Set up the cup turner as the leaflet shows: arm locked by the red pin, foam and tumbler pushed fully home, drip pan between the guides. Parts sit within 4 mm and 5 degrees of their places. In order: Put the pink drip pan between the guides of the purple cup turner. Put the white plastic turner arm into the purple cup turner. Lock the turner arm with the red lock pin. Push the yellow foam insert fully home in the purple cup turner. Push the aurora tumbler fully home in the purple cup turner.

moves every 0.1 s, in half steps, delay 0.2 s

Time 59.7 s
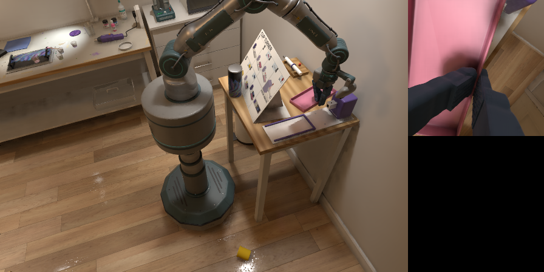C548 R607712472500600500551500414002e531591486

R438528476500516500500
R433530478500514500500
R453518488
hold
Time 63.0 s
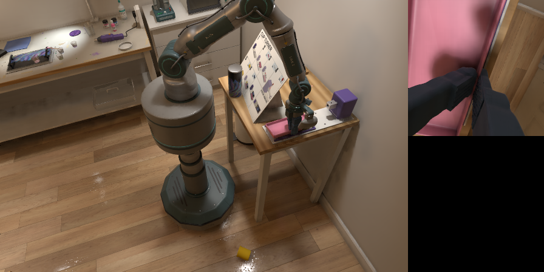C548 R580743460503599490528489405002e533596478

R501500504
R501500504502500501500
R499500504
R499500502502500501500
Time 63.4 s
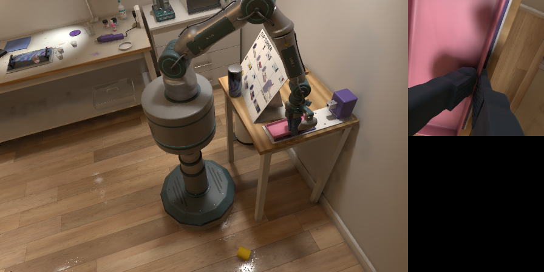C548 R581745460503599490528489405002e534597478

R498496501
hold
hold
hold
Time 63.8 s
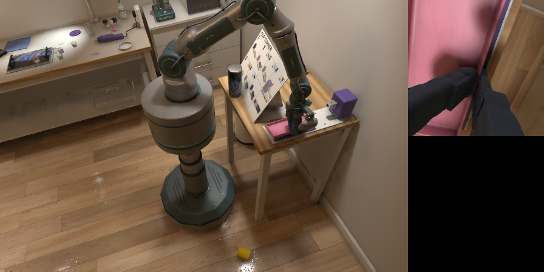C548 R581745460503600491528491405002e534597478

hold
hold
R498498501500500500514
R499498502500500500509
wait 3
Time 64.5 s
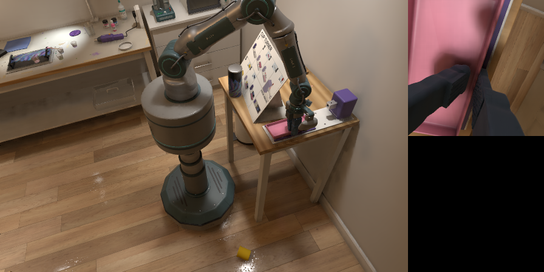C548 R581745460503600491528491405020e534597478

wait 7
R498492501
R498484501
R498474499
R499468498
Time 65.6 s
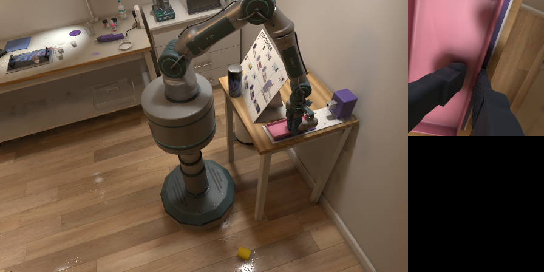C548 R581744460503600491528491405015e534597478

R499464498
R499460502
R502444507502496501500
R503430511506494502500
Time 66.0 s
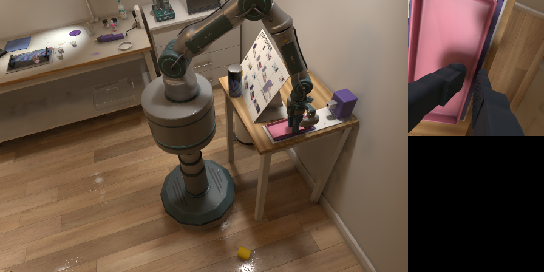C548 R581739460503600491528491405015e531593479

R503420516508494502500
R501418515508494502500
R503418518508492503500
R505422517508492503500
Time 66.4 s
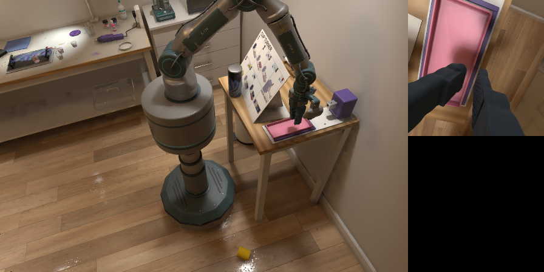C548 R582726462502600494532494405015e524586481

R505434515505494504500
R502452511503496503500
R500474506
hold
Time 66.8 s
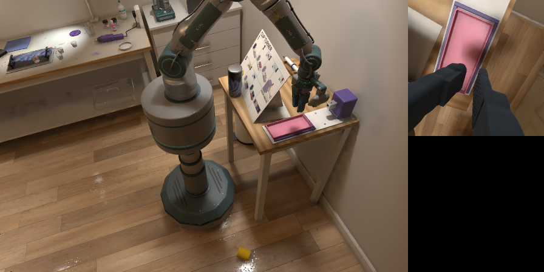C548 R583710465501600499536499407015e517578483

R497496501
hold
hold
hold
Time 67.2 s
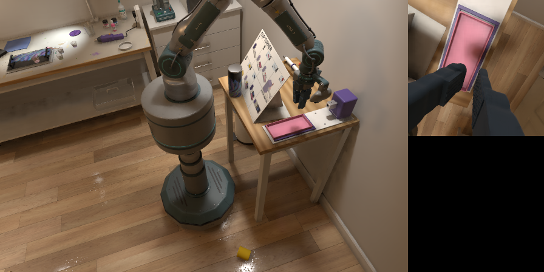C548 R584707466500600500537500407015e516577483

R513494510500492500521
R531492519500484500500
R554488532500474500500
R568486539501466498500
R578484541501462498500
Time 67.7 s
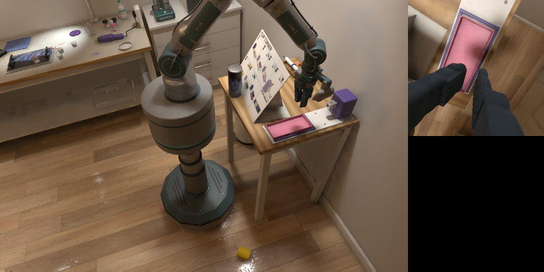C548 R587706467500600500542500409016e518579484

R578482542500462500500
R571484539500462500500
R561488536501462498500
R543490530500462497500
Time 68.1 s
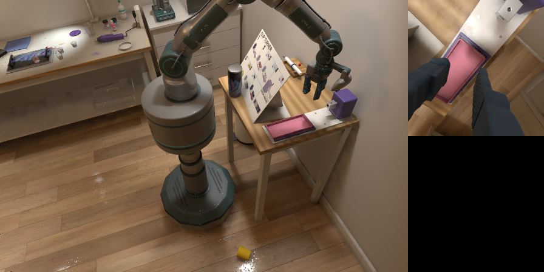C548 R603704475499600500564500423036e525585488

R525492528500462497500
R511494527502462499500
R506496523502462499500
R501498522500462500500
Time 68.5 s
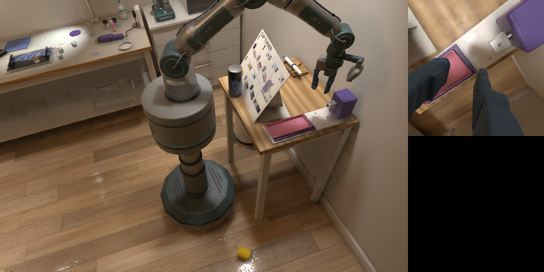C548 R613702482500600500583500444036e530590491

R502498523499462498500
R501498523499462498500
R501498523500462500500
R499498523500462500500
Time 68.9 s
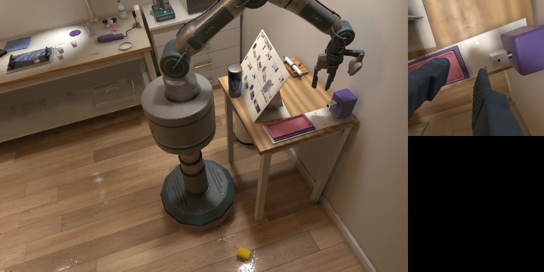C548 R614702487500600500595500470036e531591493

R502498522500462500500
R500496522500462500500
R501496522500462500500
R501498524500462500500
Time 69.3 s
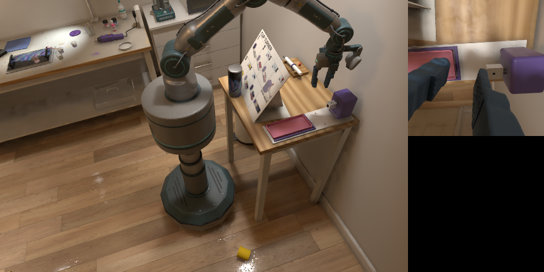C548 R615702491500600500600500497036e532591496

R501498524500462500500
R502496523500462500500
R501496521501462498500
R499498523501462498500
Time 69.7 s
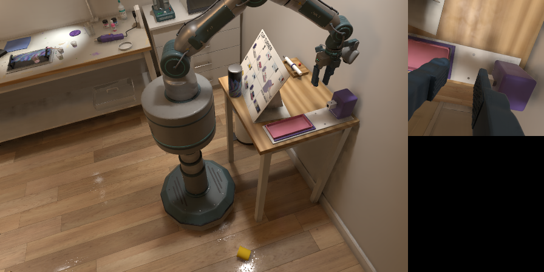C548 R616702496500600499597500525036e532591498

R498498525500462500500
R497500528500462500500
R498502527500464500500
R497502529500464500500
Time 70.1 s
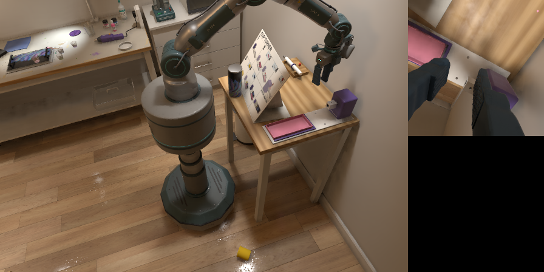C548 R616702501500600500586500551036e532592500

R496502530500462500500
R494502530500462500500
R495502530500462500500
R496502529500462500500
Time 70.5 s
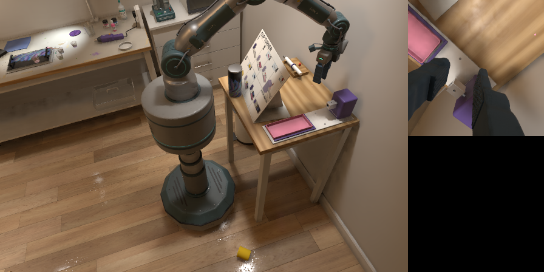C548 R616703507500600500569500573036e533592503

R495504531500462500500
R494504529500462500500
R492504529500462500500
R494502531500462500500
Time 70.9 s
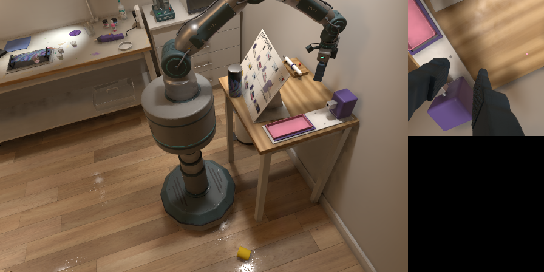C548 R616704513500600499546500589036e533593506

R494500532500462500500
R496500530500462500500
R496502529500462500500
R498504529502462500500
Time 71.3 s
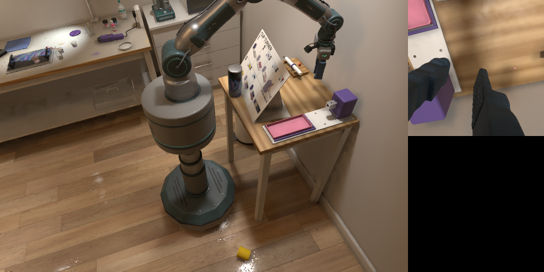C548 R615705519500600499519501598036e533593509

R498504530502462500500
R496504530502462500500
R493506530502462498500
R493506529503462496500
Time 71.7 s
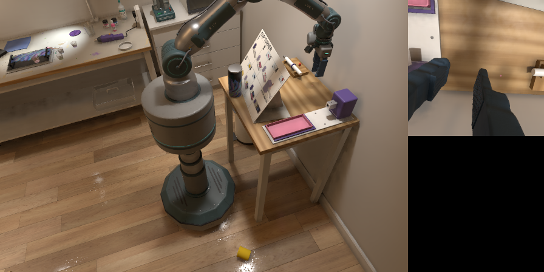C548 R615707525500600500491500600036e533594512

R495506530503464497500
R496506528503464497500
R496508526504464495500
R497504516503476497500
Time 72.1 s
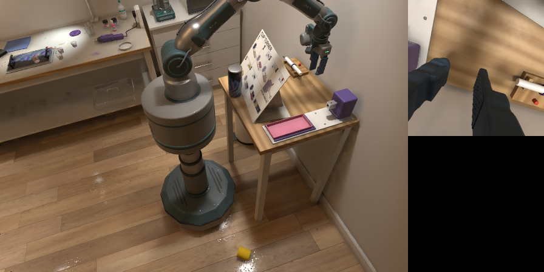C548 R614709531502600502464499593036e533594514

hold
hold
hold
R495502513501486498500
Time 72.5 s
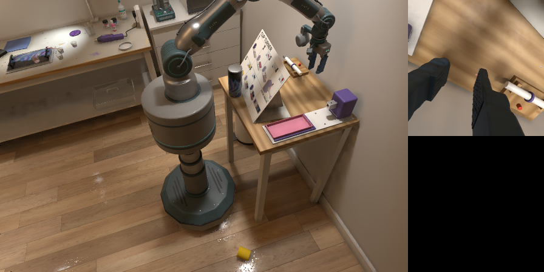C548 R614710535503600504449498586036e533595516

R494508526502470497500
R493510533505462496500
R493510532505462496500
R492510530504462495500
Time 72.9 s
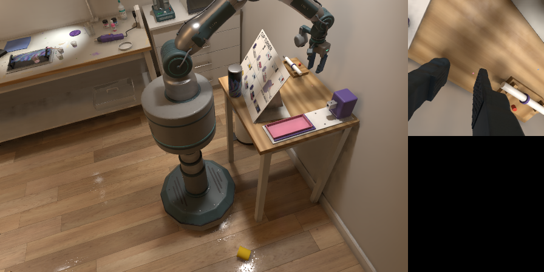C548 R614711537503600505440498580036e533595517

R492510531504462496500
R492508531505462496500
R493508530505462496500
R495508532505462497500
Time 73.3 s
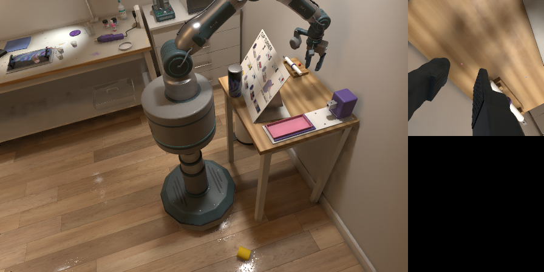C548 R613714544504599509420497560036e533596519

R494506531504462495500
R493508532505464496500
R493510531505464496500
R494516529505462496500
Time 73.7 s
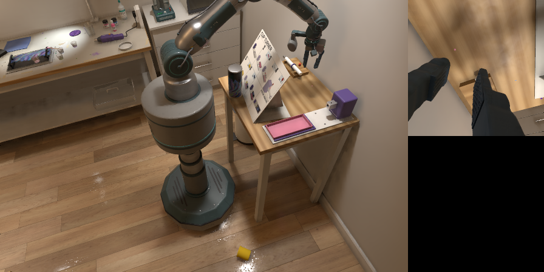C548 R612716550503599514407498536036e534597521

R492522527505462497500
R490532524506462499500
R490540523506462499500
R490546522508464500500
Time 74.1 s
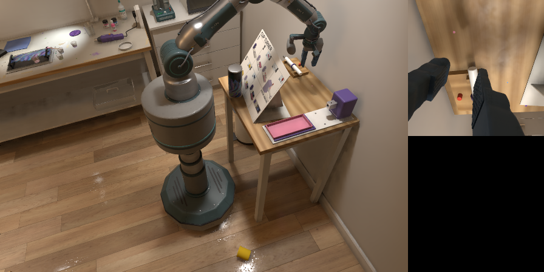C548 R611720556501598517400500509036e535600523

R491546522508464500500
R492538517506470501500
R494526513504478501500
R494512507
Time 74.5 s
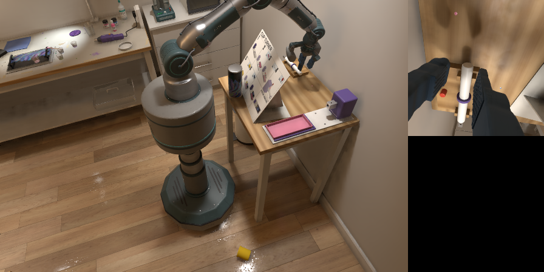C548 R609729561496597522402500482036e539608525

hold
R499498498501500498500
hold
hold
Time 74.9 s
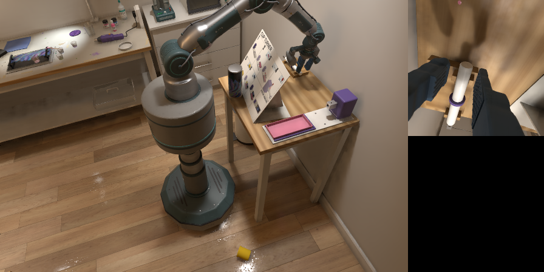C548 R609733563493597523404500472036e541611526

hold
R498502501
R498506501
R499510502
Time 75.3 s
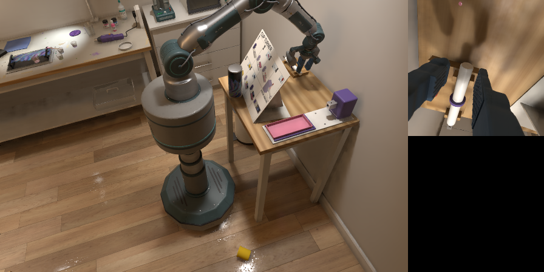C548 R609733563494597523404500472036e541611526

R499508502
R499508502
R499508502
R499510502
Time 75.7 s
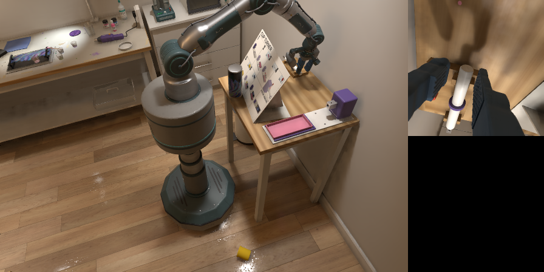C548 R609736563494597523404500472036e542613526

R499510502
R499508502
R498508501
R497508503
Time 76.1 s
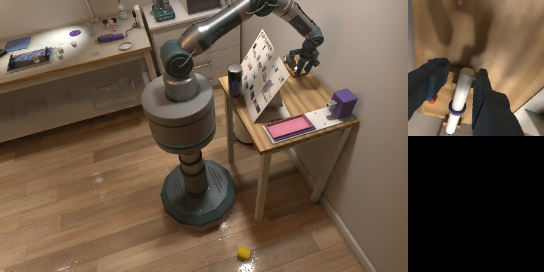C548 R610738564494597523404500472036e543615527

R497510503
R499510504
R499510504
R497508503
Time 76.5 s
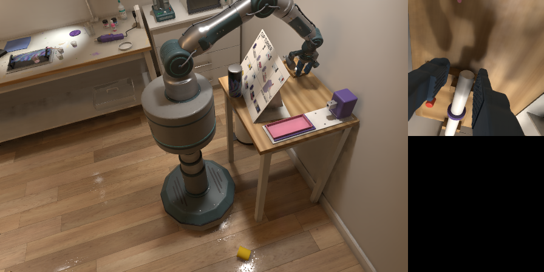C548 R609741564494597523404500472036e543617527

R498508501
R499508502
R499506502
hold
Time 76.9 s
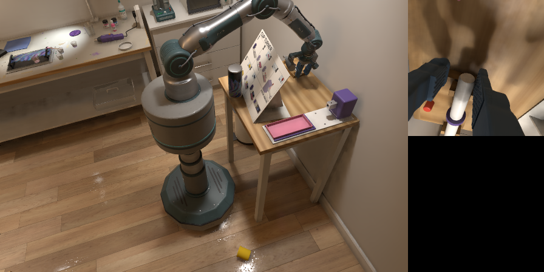C548 R609743565494597523404500472036e544618528

hold
hold
R498498499500500500464
hold
hold
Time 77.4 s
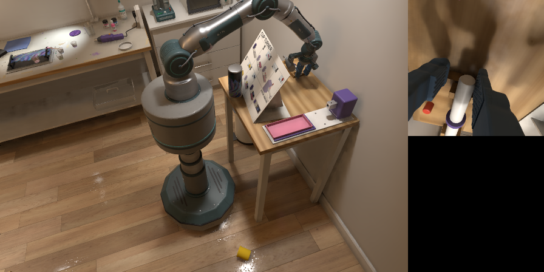C548 R610744565494597523404500472036e544619528

hold
hold
hold
hold
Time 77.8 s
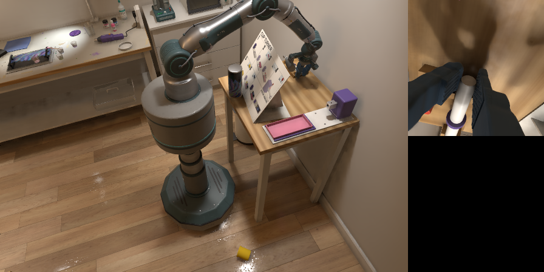C548 R610744565494597523404500472019e544620528

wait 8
R498496499
R498494499
R498492499
R498492501
R498492501
hold
R498494499
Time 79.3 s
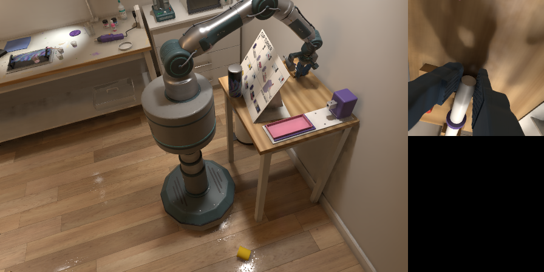C548 R610743565494597523404500472019e544619528

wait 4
R498496499
hold
hold
R498488499
R496478499
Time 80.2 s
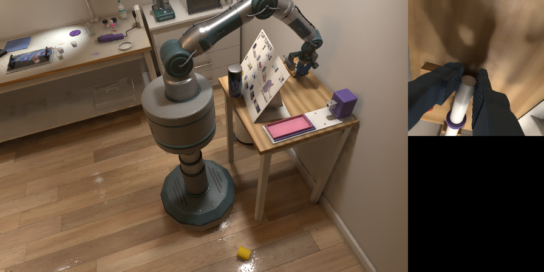C548 R610743566494597523404500472019e544619528

R496462499
R496450499
R497436497
R495428494
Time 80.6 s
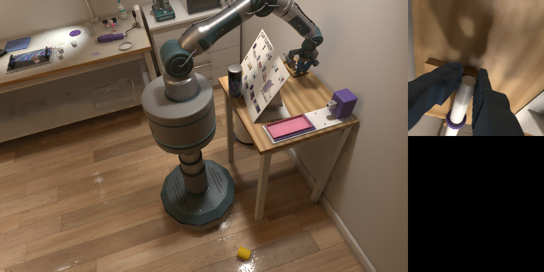C548 R610737566494597523404501472019e543616528

R494414492502502501500
R491404489
R489398488499502502500
R489396487499502502500
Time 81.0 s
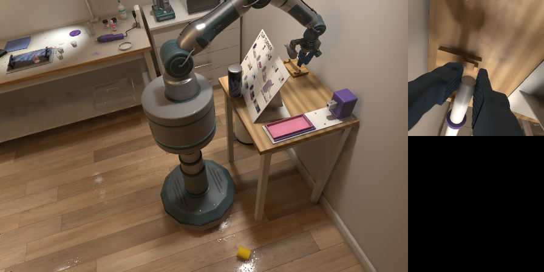C548 R609722564494597524404501473019e538606526

R489396487
R488396484500502500500
R488394484499502502500
R488394482499504502500
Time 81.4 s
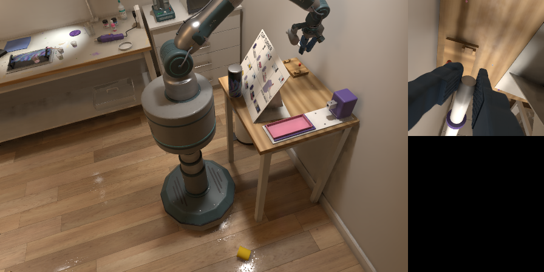C548 R607701562494597524403500474019e531594523

R487404472501506502500
R482420458502510500500
R477438439500520500500
R476450423500530500500
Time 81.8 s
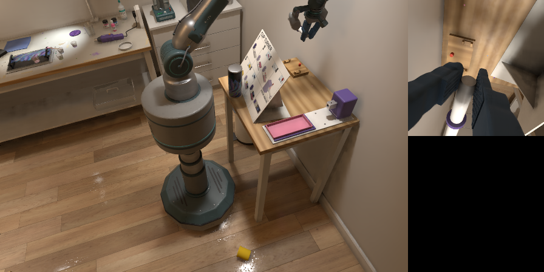C548 R605680557494597524402500478019e523584519

R472460412500534502500
R472466407500534502500
R470470407500532500500
R468474409500532500500
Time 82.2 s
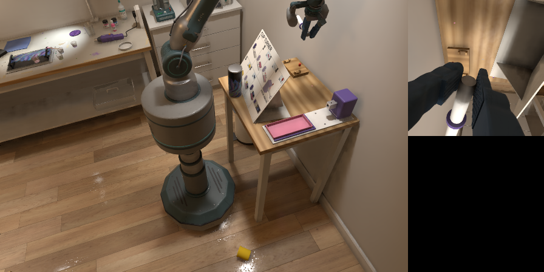C548 R600671540500597525400500499019e513574510

R467480412498534500500
R466488416498534502500
R464494417498534502500
R463496417498534501500
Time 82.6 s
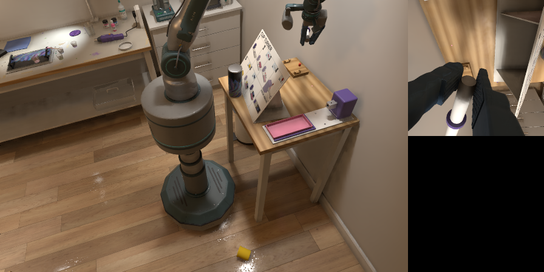C548 R593666521506597524403500524019e503567502

R460498414498534501500
R458498416500536500500
R461498417500536500500
R463496417498534501500
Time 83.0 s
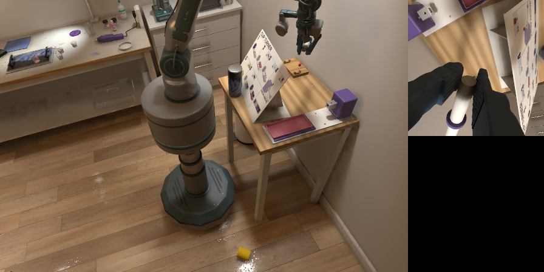C548 R586666504511597522412499547019e494563497

R464496418498534501500
R462498418498534501500
R463498418497534500500
R464500418497534500500
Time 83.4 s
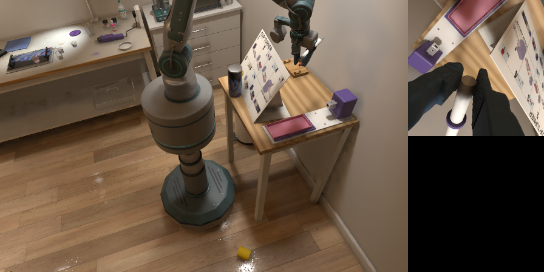C548 R579666486516597519427499568019e487560493

R463500421499534501500
R461502421499534502500
R459502426498534499500
R458504430498534499500
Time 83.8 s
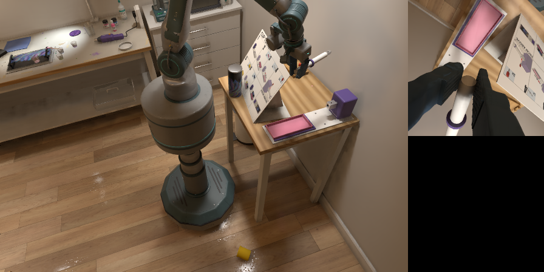C548 R571667469520597514446499584019e481559489

R455506434497534501500
R454510436499534502500
R453510438498536499500
R451510440498536499500
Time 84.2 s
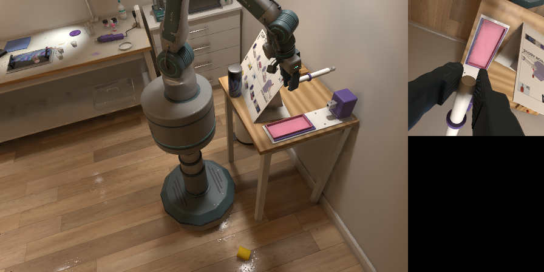C548 R563668454523597508468499595019e476558487

R450510440498534500500
R451510438500534502500
R454512437500534502500
R456514437498534500500
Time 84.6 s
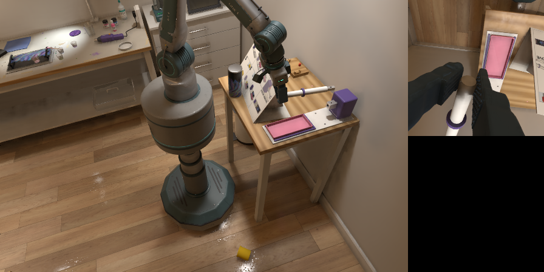C548 R553671441524597502493499600019e473557486

R452514436498534500500
R452510438498532500500
R467504461498522500500
hold
